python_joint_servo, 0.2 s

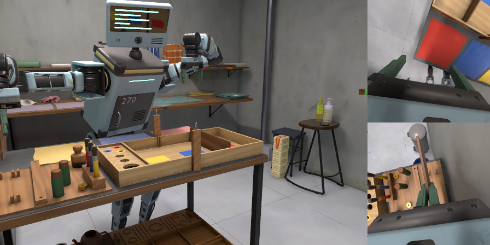R joints 113 94 -70 75 -92 74 -2, 447 -743 193, 48 -15 -87, -30 -95 0, 5. L joints 145 42 -82 119 -60 102 -107, 379 164 282, 0 0 -100, -13 -99 0, 110. Torso joints 381. Base. Camera 1330 -958 377, -65 73 -21, 74 67 -1
right.servo_j([1.976, 1.638, -1.223, 1.311, -1.613, 1.291, -0.032])
right.gripper.move(0.005)
left.servo_j([2.529, 0.738, -1.437, 2.070, -1.054, 1.780, -1.862])
left.gripper.move(0.110)
torso.move(0.381)
base.move(0.000, 0.000, 0.000)

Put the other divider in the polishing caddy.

right.servo_j([1.976, 1.630, -1.180, 1.437, -1.655, 1.343, 0.107])
right.gripper.move(0.000)
